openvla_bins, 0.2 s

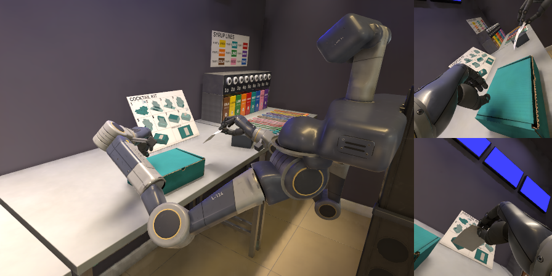R 66 -36 1085, -81 20 55, -30 -95 -10, 0, tips 15 42 123, 22 52 125, 5 53 125, -12 52 121, -28 49 109. L -211 46 928, 7 65 76, -19 76 -63, 12, tips 15 -34 124, 21 -60 125, 4 -62 125, -12 -62 121, -27 -63 109. Base. Camera 1368, 4 -95 -31

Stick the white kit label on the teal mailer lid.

106 135 110 128 132 130 0 128 128 128 128 128 128 128 128 128 128 128 128 128 128 128 124 127 135 127 126 129 8 128 125 127 128 129 128 128 129 127 128 129 128 128 128 128 128 128 128
